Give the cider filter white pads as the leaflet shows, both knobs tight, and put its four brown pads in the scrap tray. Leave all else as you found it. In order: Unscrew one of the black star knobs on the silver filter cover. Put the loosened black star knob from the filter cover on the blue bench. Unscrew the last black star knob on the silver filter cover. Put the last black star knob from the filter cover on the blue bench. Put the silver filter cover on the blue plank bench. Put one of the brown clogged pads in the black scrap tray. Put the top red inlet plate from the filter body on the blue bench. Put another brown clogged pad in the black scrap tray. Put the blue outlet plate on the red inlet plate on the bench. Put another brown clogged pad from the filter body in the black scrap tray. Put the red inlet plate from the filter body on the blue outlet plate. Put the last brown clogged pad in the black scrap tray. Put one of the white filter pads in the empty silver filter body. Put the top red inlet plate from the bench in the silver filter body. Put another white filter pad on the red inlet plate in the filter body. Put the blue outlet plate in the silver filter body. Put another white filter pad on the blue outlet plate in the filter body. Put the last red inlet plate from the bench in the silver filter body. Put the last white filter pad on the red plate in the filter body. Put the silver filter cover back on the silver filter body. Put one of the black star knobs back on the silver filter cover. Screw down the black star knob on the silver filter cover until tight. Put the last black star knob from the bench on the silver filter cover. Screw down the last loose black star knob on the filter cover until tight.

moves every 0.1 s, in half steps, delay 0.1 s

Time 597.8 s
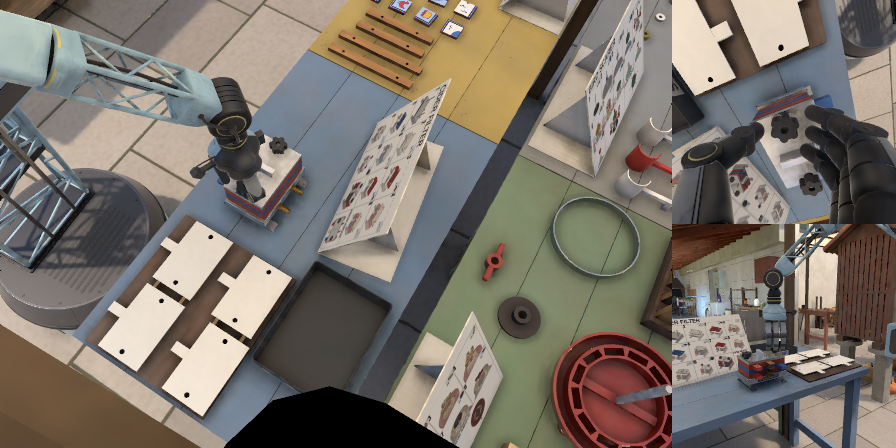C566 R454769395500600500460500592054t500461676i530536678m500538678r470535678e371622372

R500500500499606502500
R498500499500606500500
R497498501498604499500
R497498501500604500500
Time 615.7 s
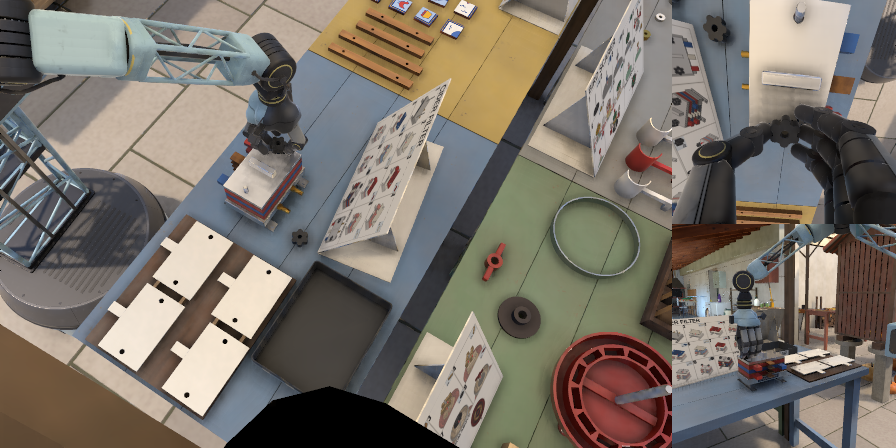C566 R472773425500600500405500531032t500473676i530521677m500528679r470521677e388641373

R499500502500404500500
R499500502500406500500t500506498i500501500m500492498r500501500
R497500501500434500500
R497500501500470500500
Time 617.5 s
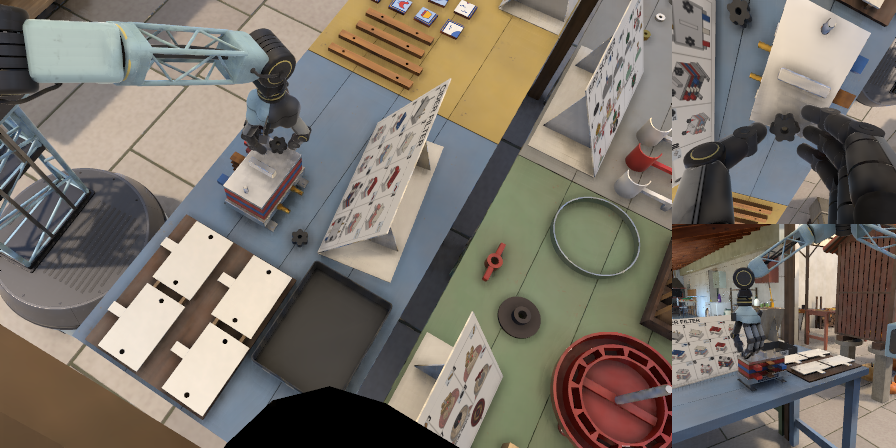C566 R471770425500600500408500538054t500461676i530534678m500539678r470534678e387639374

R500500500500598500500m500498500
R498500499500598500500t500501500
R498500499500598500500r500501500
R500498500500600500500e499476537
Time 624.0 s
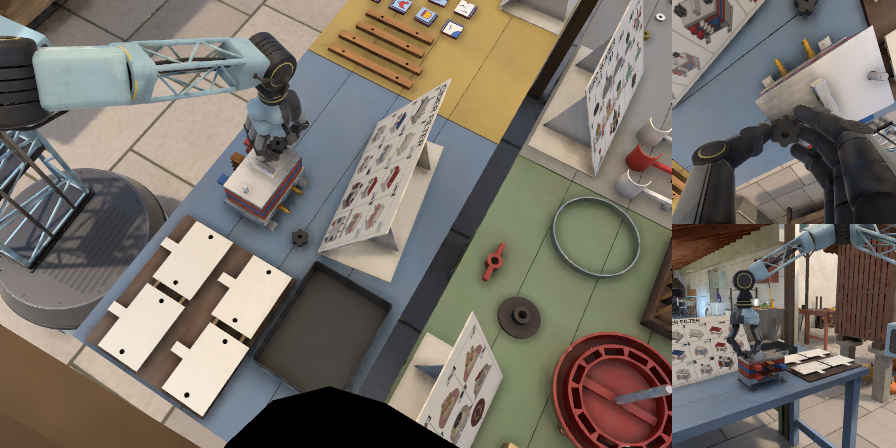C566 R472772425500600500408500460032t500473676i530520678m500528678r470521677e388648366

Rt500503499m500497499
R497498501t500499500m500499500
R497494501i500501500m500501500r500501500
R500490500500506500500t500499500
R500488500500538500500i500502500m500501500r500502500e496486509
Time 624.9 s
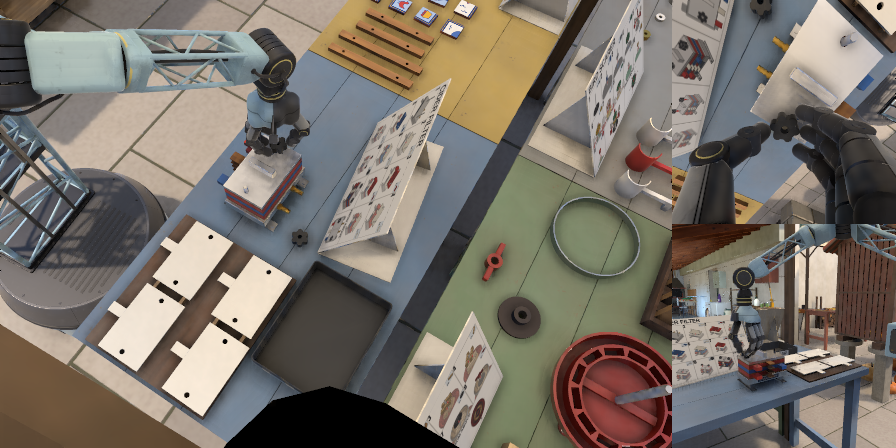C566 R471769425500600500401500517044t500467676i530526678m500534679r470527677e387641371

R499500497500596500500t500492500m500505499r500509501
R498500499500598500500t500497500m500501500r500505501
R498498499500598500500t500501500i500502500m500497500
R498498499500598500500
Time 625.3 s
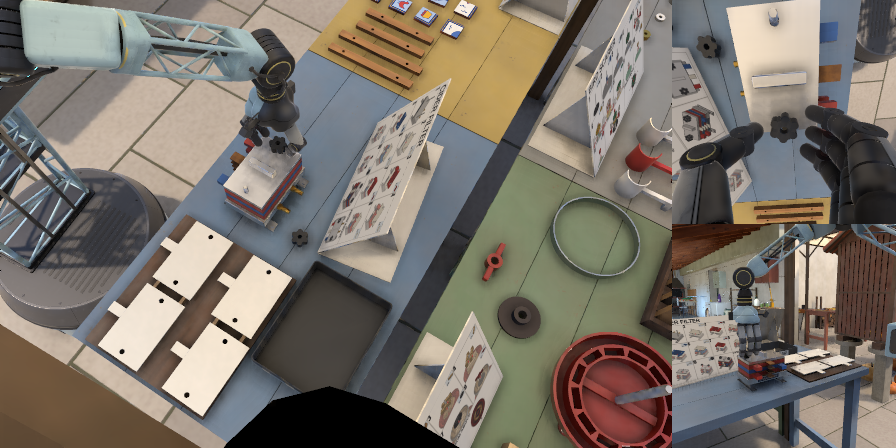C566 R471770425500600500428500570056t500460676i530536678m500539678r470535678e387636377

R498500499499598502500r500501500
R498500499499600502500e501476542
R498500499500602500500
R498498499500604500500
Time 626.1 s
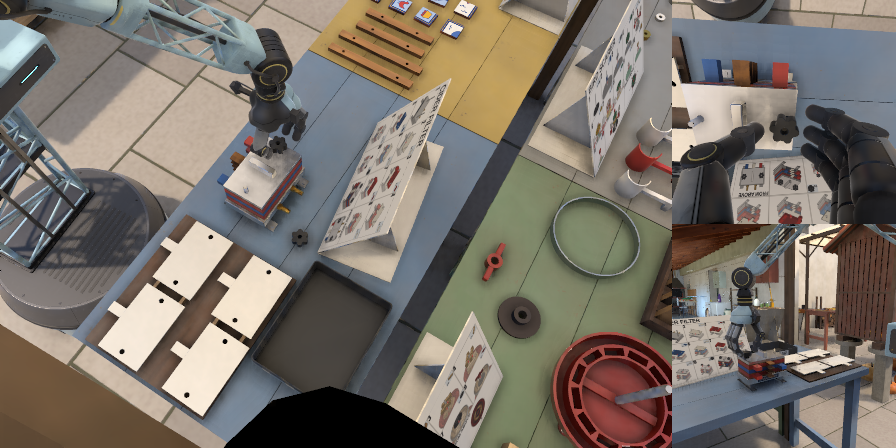C566 R471770425500600500559500581053t500461676i530536678m500537678r470536678e387626396

R499498502500604500500e499486546
R499500502499606502500
R500500500499606502500
R502498501498606499500
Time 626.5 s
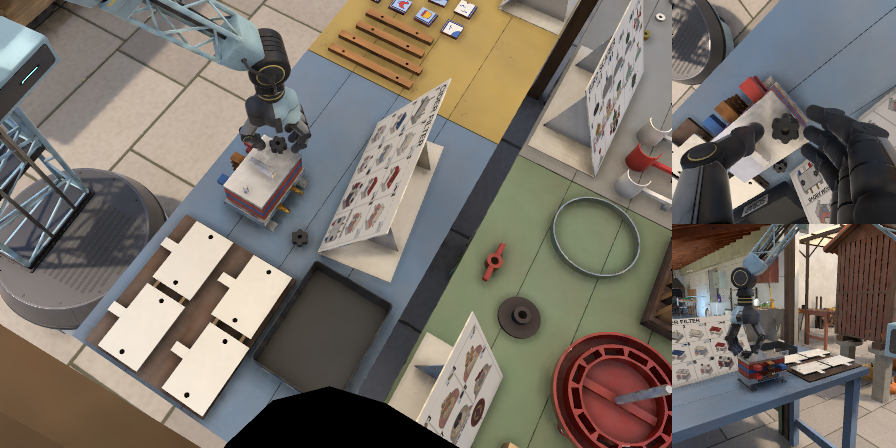C566 R470769425499600500599501510053t500461676i530536678m500537678r470536678e387622408

R499500502498606499500
R499500502500608500500
R500500500500608500500
R502502501500606500500
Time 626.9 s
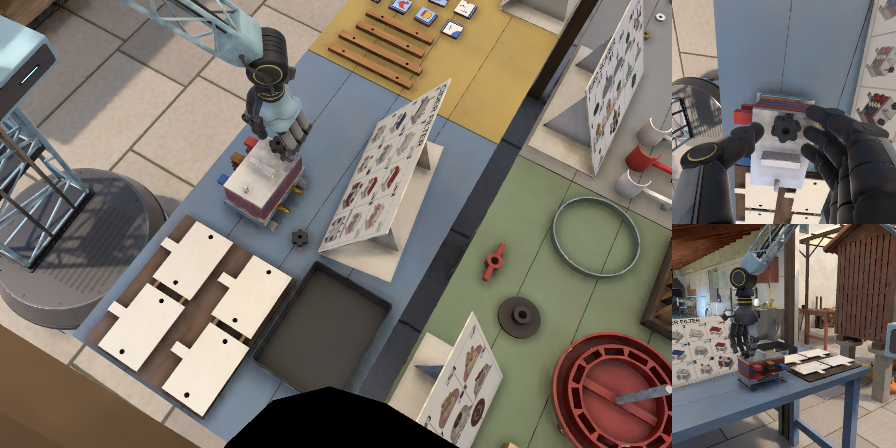C566 R470770425500600500579501439053t500461676i530536678m500537678r470536678e387621419

R499506502500606500500
R500508500500608500500
R500508500498608499500
R502508501498596499500
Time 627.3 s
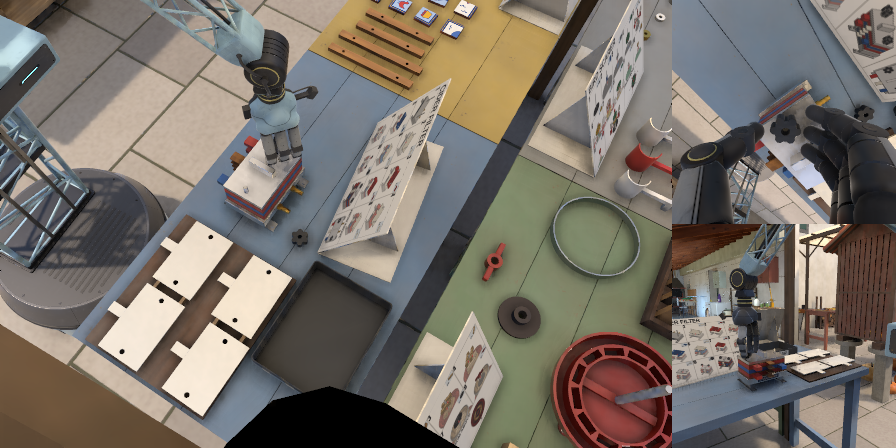C566 R471771425500600501515501401053t500461676i530536678m500537678r470536678e387622430

R501506503500560500500e504506526
hold
R499500497
hold
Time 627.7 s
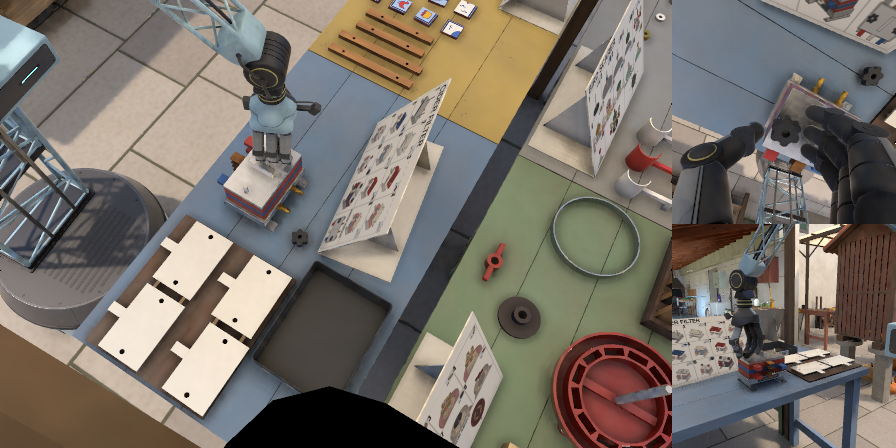C566 R471772425500600501488501401053t500461676i530536678m500537678r470536678e388622433

Ri500499500r500499500
Rt500504500i500496500m500496500r500496500
R500502500t500507500i500492500m500493500r500492500
Rt500510500i500490500m500490500r500490500
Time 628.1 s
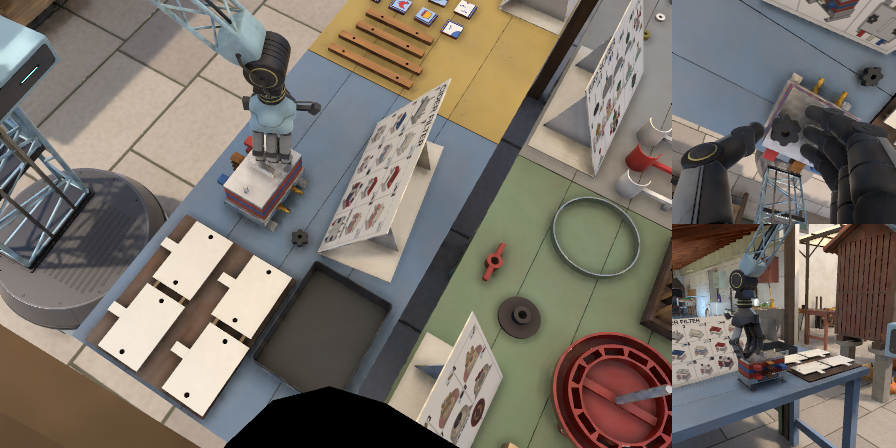C566 R471772425500600501489501401047t500463676i530533678m500534678r470533678e388622433

R500502500t500511500i500494500m500489500r500495500
R498500499500474500500t500505500i500494500m500499500r500495500
R497500501500434500500t500505500i500496500m500501500r500496500
R498502499500404500500t500505498i500497499m500495498r500496499
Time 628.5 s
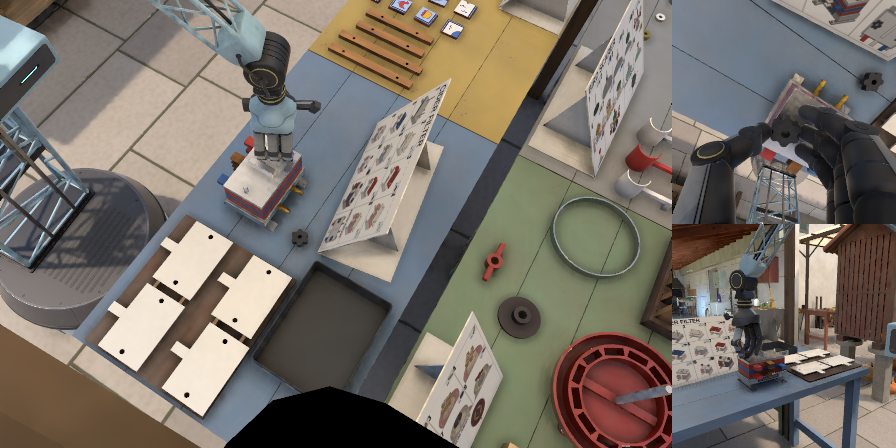C566 R471772426500600500509500400037t500471676i530525678m500531679r470526678e388622430

R499500497500392500500t500512496i500494498m500489497r500494498
R499500497500392500500t500517494i500492497m500486496r500492497
R501500498500392500500t500515495i500494498m500487497r500494498
R501500498500392500500i500495499m500486497r500495499
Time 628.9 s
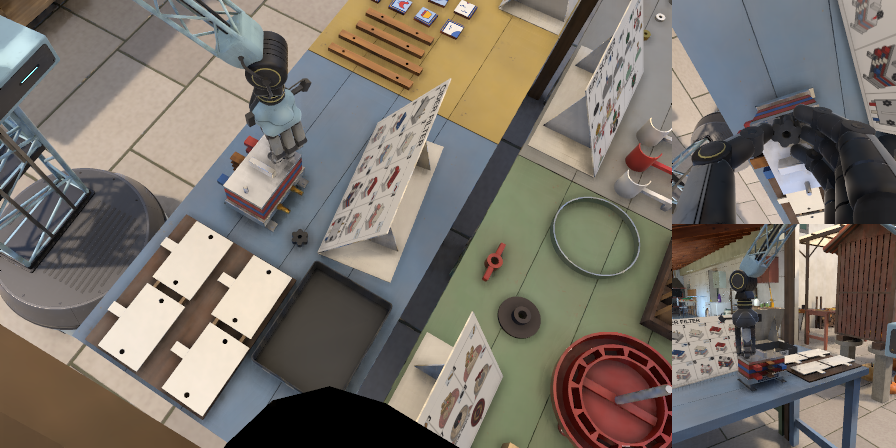C566 R470772425500600500575500434032t500475675i530518676m500530678r470519676e388622421

R501500498500392500500i500498500r500498500e499506438
R501500498502392501500t500511496
R501500498502392501500t500509498i500501501m500489498r500501501
R503500499502394501500t500507498i500502501m500490498r500502501
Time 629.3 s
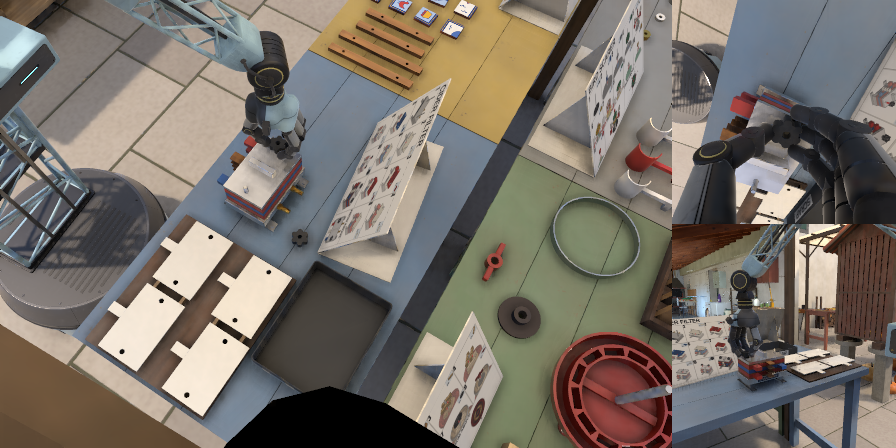C566 R470772425500600500600500494031t500475675i530516676m500530678r470517676e388623412

R503500499500394500500t500506499
R503500499500394500500t500505498i500502500m500491498r500502500
R502500501502396501500t500504499i500503501m500492499r500503501
R502502501502396501500t500504499m500493499
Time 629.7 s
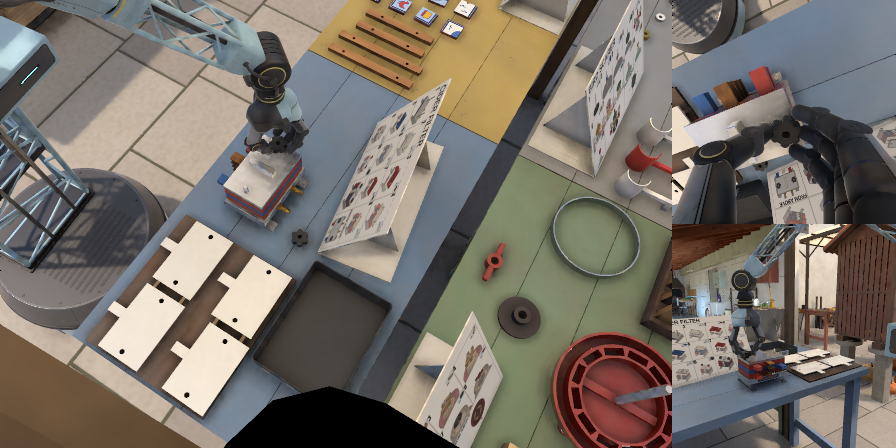C566 R470772424500600499571500570032t500474676i530519677m500529678r470519677e388626399

R502502501500396500500m500492499
R500502500500396500500m500493498
R501502503500398500500
R500502500502398501500
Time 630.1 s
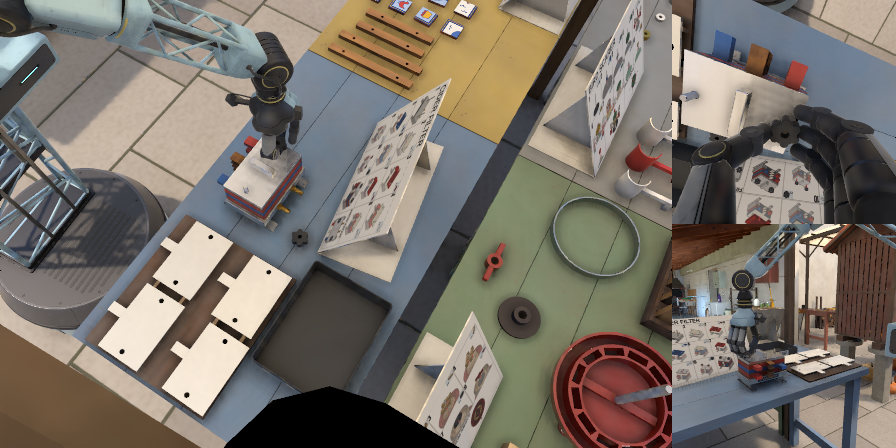C566 R471772424500600500506500600032t500473676i530520677m500528679r470521677e388630389

R499502502500398500500i500501500r500501500
R501502503500400500500e502532451
R499502502500400500500
R499502502502402501500
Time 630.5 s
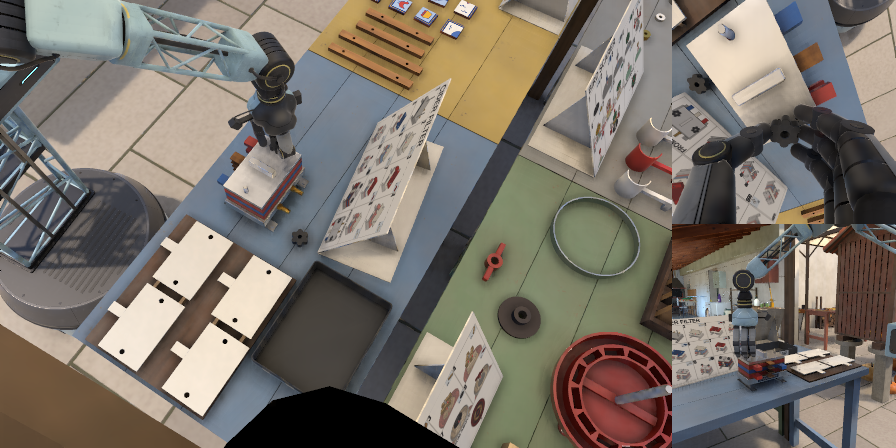C566 R471772424501600500440501580032t500473676i530521677m500528678r470521677e388636379

R499502502500402500500t500506498i500499500r500499500
R499502502500402500500t500507498
R498502504499402502500
R499502502499404502500e502536461
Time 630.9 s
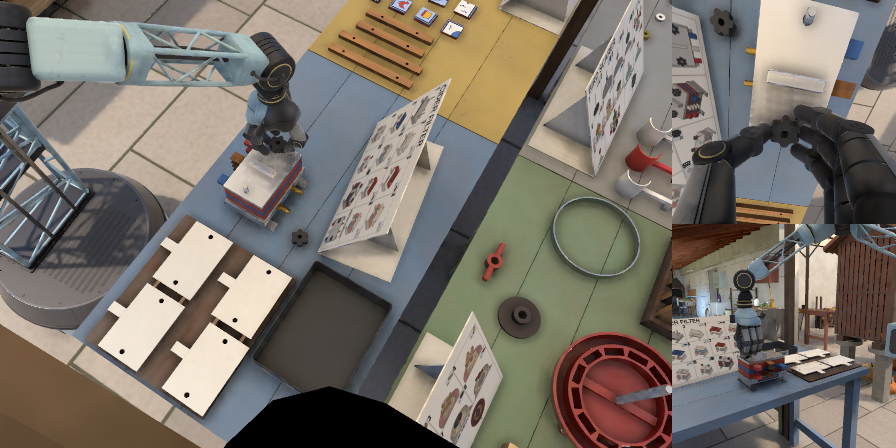C566 R472772425500600500403500523032t500473676i530520677m500528678r470521677e388642372

R498502504500406500500
R497500501502406501500
R497500501500432500500t500506499
R497502501500468500500
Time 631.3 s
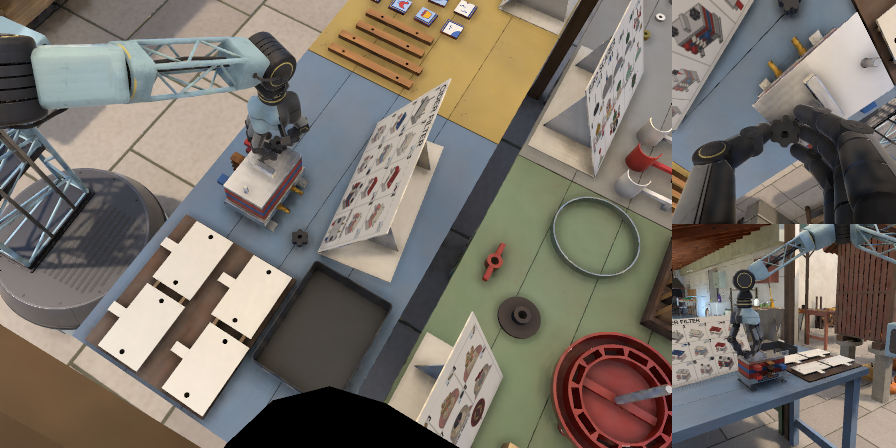C566 R472772425500600500407500463032t500473676i530520677m500528678r470521677e388648365

Rt500505499i500501500r500501500
hold
Rt500504498m500494499
Rt500503499m500496499
R497500501t500501500m500499500
R497498501t500500501m500501500
R499494502t500499500
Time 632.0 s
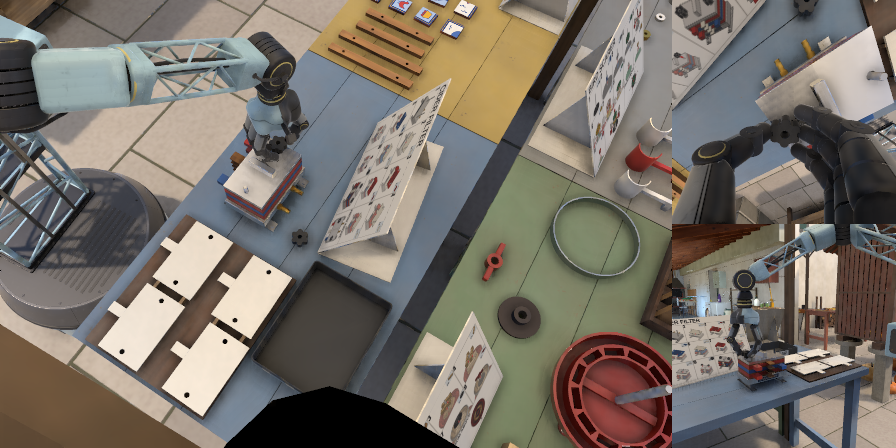C566 R471772425500600500408500460033t500472676i530521677m500529679r470521677e388648365

R499490502500512500500i500501500m500501500r500501500
R500488500500544500500t500499499i500502500m500502500r500502500
R499488497500576500500t500496500i500504500m500504500r500504500e495474520
R501490498500592500500t500492499i500510500m500508499r500510500
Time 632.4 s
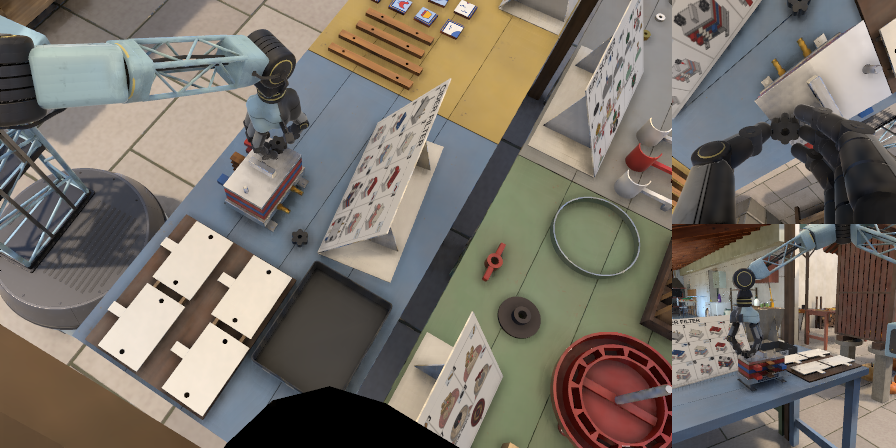C566 R471770425500600500402500479038t500470676i530522677m500531679r470523677e387645368

R499496497500596500500t500489499i500513500m500511499r500513500
R500498500500596500500t500492499i500511500m500507499
R500500500500598500500t500496500m500502500
R500498500500598500500m500498500
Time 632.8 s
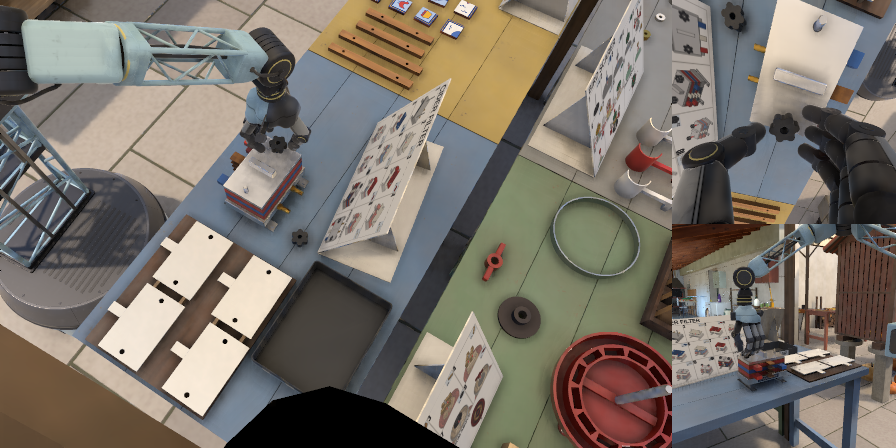C566 R471769425500600500410500544057t500461675i530534678m500540678r470535678e387638375

R499498497500598500500t500501500m500496500
R498498499500598500500e499474537
R496500498500598500500
R498500499500600500500
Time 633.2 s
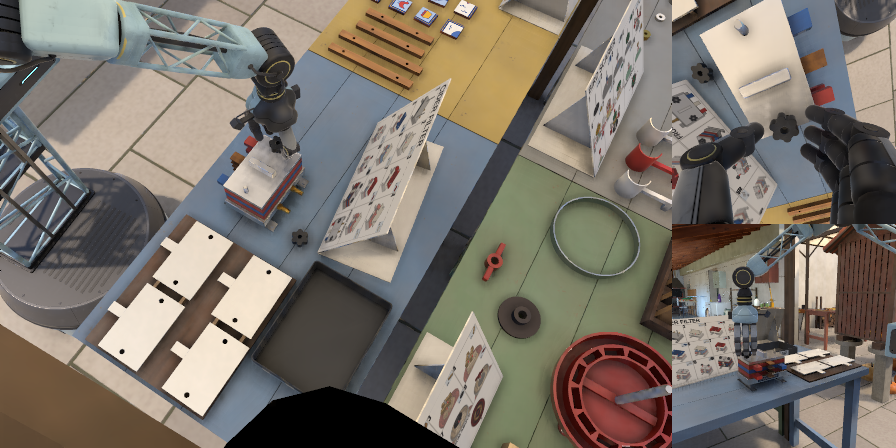C566 R471769425500600500460500592053t500461676i530536678m500537678r470536677e387632383

R498498499500602500500
R500498500500602500500
R498500499500602500500
R499498502500602500500
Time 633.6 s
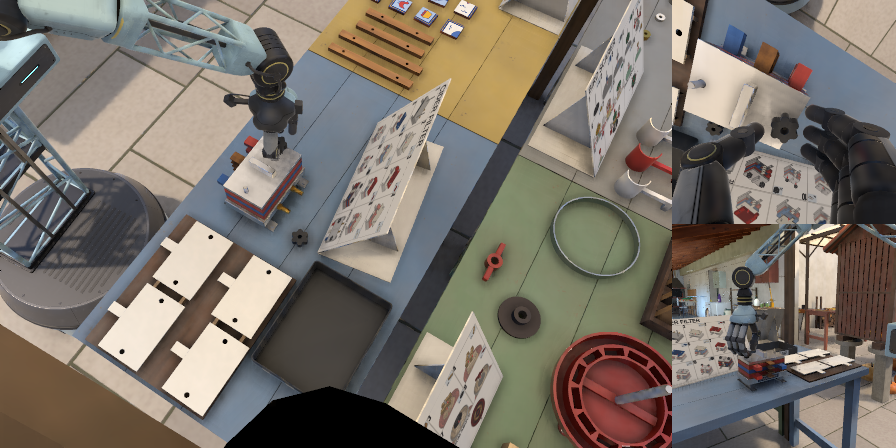C566 R471769424500600500530500595053t500461676i530536678m500537678r470536677e387627393

R497498501500604500500
R499498502500604500500
R497500501500604500500e500488544
R499500502500604500500
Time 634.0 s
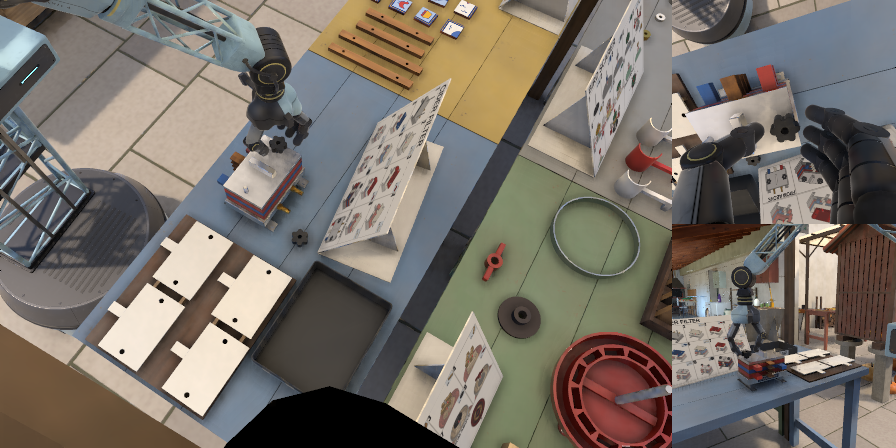C566 R470769425500600500586500551053t500461676i530536678m500537678r470536677e386623403

R500500500500606500500
R500498500500608500500
R499500502500608500500
R500500500500606500500
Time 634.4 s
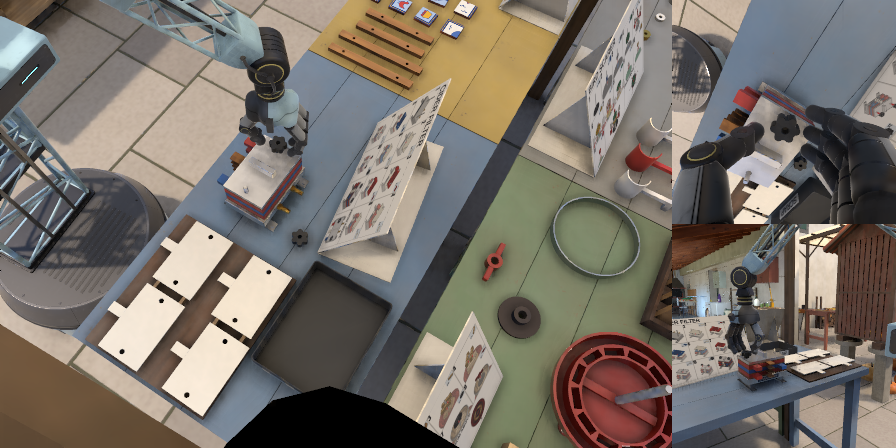C566 R470769425500600500598500478053t500461676i530536678m500537678r470536677e386621413

R499500502500606500500
R502502501500608500500
R500506500500608500500
R500510500499606502500
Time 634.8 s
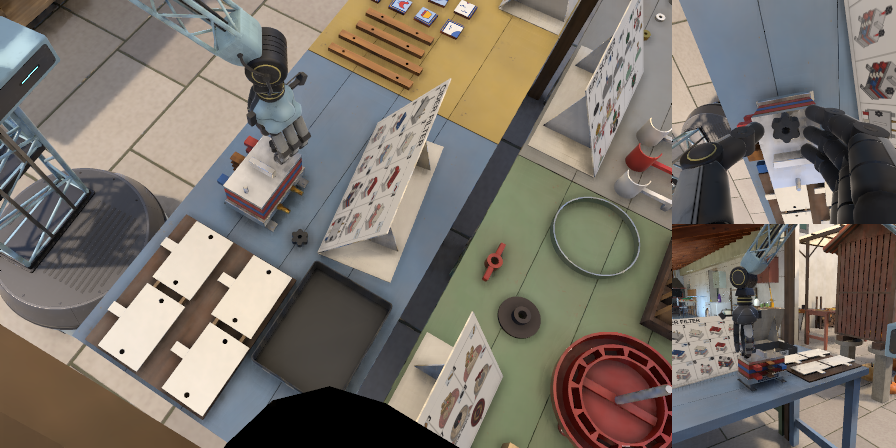C566 R470769425500600501563501423053t500461676i530536678m500537678r470536677e386621421

R500510500497606501500
R502508501498592499500
R500504500498552499500
R498502499500518500500
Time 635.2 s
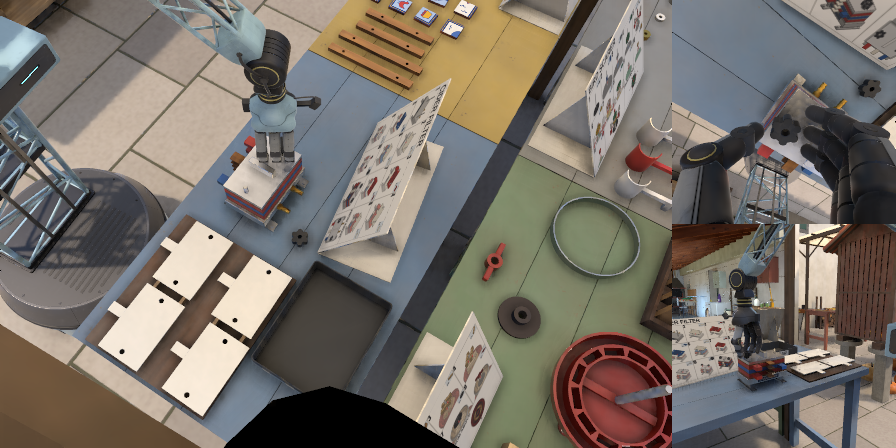C566 R471771426500600500491500400053t500461676i530536678m500537678r470536677e387622433

hold
R500500500
hold
Rt500504500i500496500m500496500r500496500
R500502500t500507500i500493500m500492500r500493500
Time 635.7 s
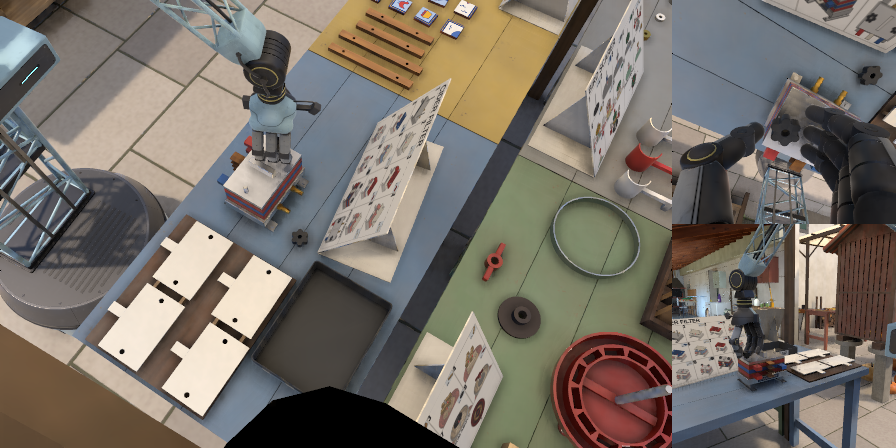C566 R471771425500600500488500401052t500461676i530536678m500537678r470536677e388622433

Rt500511500i500490500m500489500r500490500
R499502502500496500500t500508500i500495500m500494500r500494500
R497502501500466500500t500504499i500499500m500498500r500499500
R497502501500426500500t500508497i500497499m500496498r500498499
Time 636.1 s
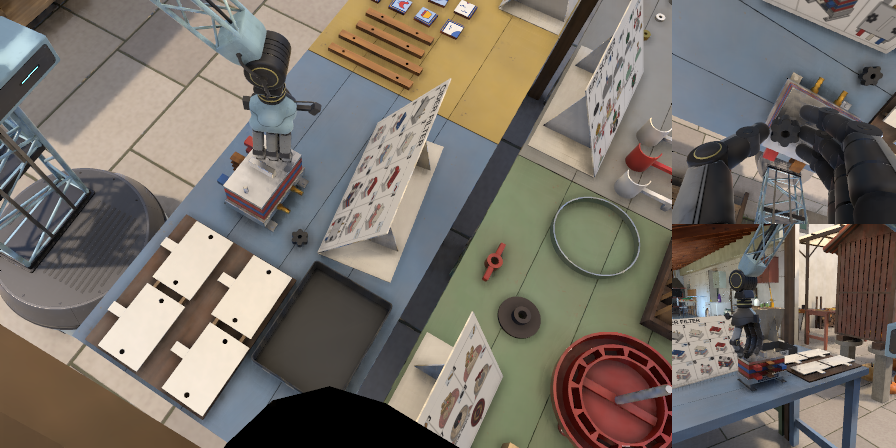C566 R471772425500600500491500400036t500470676i530528678m500529678r470527677e388622432

R498502499500400500500t500515494i500493498m500491497r500494498e499496443
R500500500500392500500t500517494i500492498m500490497r500492498
R501498498502392501500t500517495i500492498m500487497r500491498
R501498498502392501500i500494499m500486497
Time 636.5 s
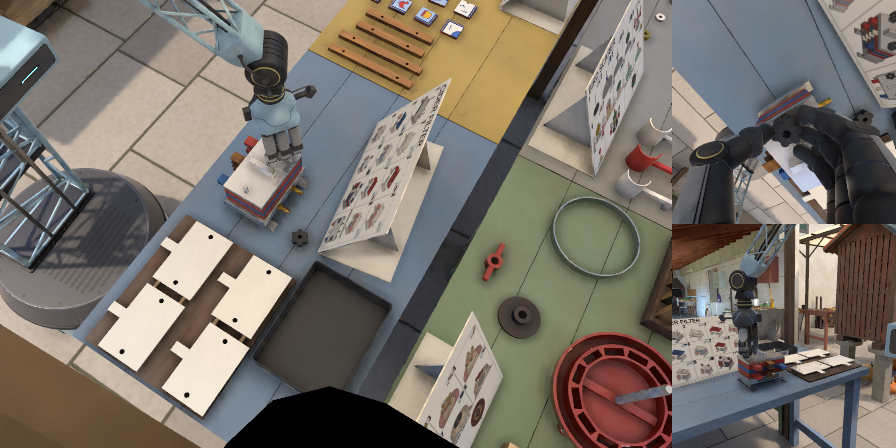C566 R470772426500600499548500412033t500474674i530523676m500530677r470523676e388622424

R502498496502392501500i500495499m500484496r500495499
R503498497503392499500t500515495m500483496
R503500497502392501500i500498500r500498500
R503500499502392501500t500514495
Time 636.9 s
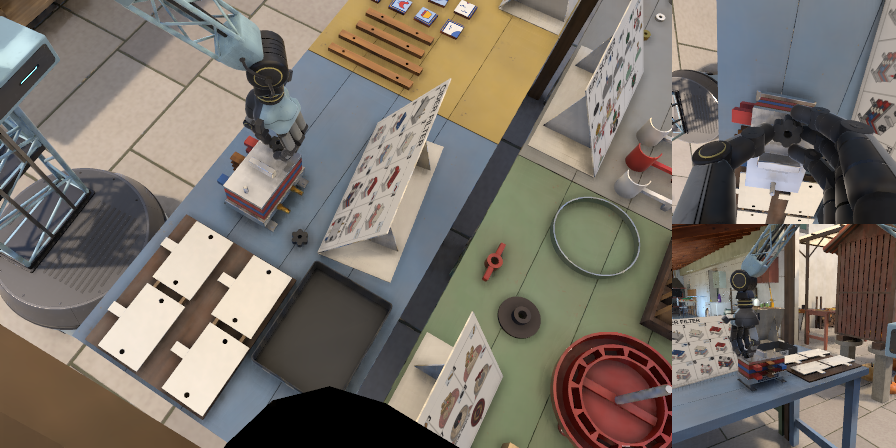C566 R470772425500600500598500479031t500475674i530516675m500530678r470517675e387623410

R504500500500392500500t500513496i500500501m500484497r500500501
R504500502500394500500t500511497i500501501m500485497r500501501
R504500502502396501500t500511497i500502501
R501500503502396501500t500510497m500488497r500502500
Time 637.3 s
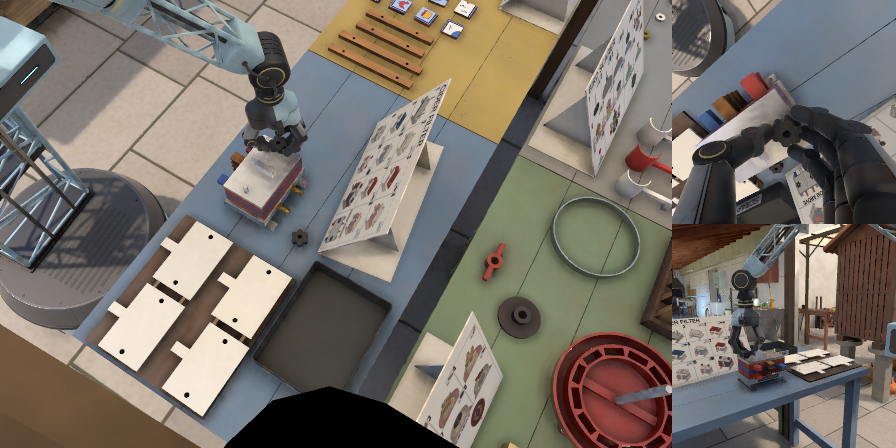C566 R470772424500600499586500551032t500475675i530516676m500529678r470517676e388625400

R501500503502396501500t500509498i500502501m500489498r500502501
R501500503500396500500t500508498i500503501m500490498r500503501e502524446
R501502503500398500500t500507498m500489498
R499502502500398500500t500507498m500491498
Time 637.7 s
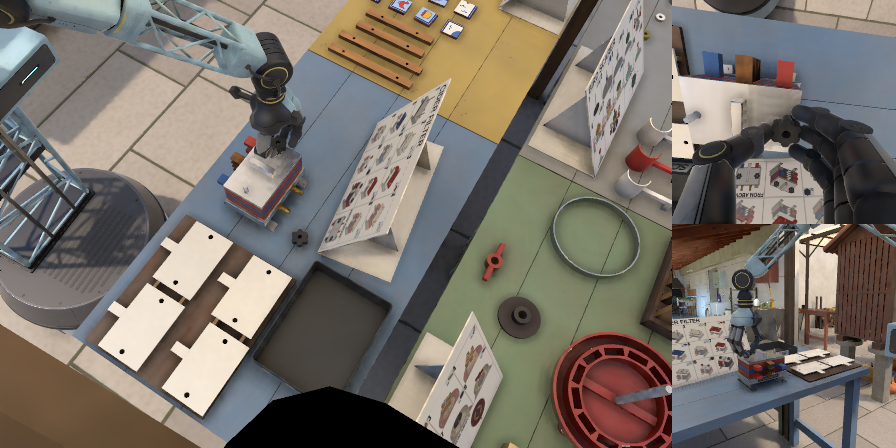C566 R471772424500600500530500596032t500474675i530519677m500529679r470519676e388630390

R499502502500398500500t500506498i500502500m500492498r500502500
R500502504501398503500
R498502504501400503500t500505498
R498502504500400500500t500507498
